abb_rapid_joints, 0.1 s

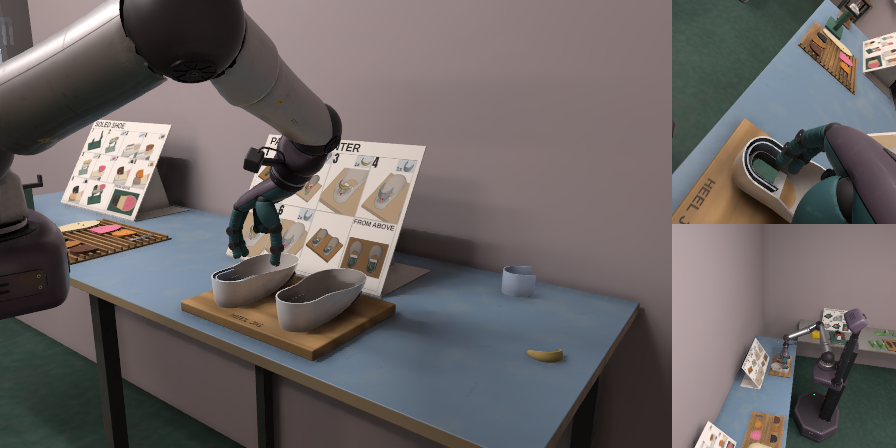R joints 62 70 74 102 -34 63 -86, 446 2 891, 0 0 -100, -25 97 0, 62, tips 15 9 124, 24 85 126, 7 85 126, -10 40 66, -21 39 60. Torso joints 680. Base. Camera 5 -761 1160, 60 76 -24, 78 -62 0
MoveAbsJ [61.9,70.4,73.7,101.8,-33.7,63.3,-86.2], vmax, fine, tool0;
g_MoveTo 61.6;
Set_thumb [15.0,8.5,124.3];
Set_index [24.1,85.1,125.5];
Set_middle [6.6,85.2,125.6];
Set_ring [-9.7,40.4,66.1];
Set_little [-21.1,38.8,59.8];
Set_torso [679.8];
Set_base [0.0,0.0,0.0];

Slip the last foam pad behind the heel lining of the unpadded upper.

g_MoveTo 61.9;
Set_thumb [15.1,8.6,124.4];
Set_index [24.1,84.8,125.5];
Set_middle [6.6,85.0,125.7];
Set_ring [-9.7,40.5,66.1];
Set_little [-20.9,38.7,59.8];
Set_base [18.8,-46.9,-0.1];
